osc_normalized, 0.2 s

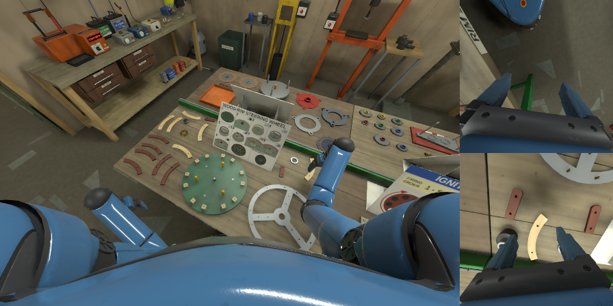R 476 -485 102, 0 0 -100, 13 99 0, 75. L 270 442 101, 0 0 -100, -50 86 0, 94. Base. Camera 101 -1 848, 55 -1 -83, -2 -100 0

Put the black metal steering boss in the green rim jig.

[0.038, -0.272, -0.016, 0.000, 0.000, -0.018, -0.60, 0.000, 0.000, 0.000, 0.000, 0.000, 0.000, -1.00, 0.000, 0.000, 0.000]
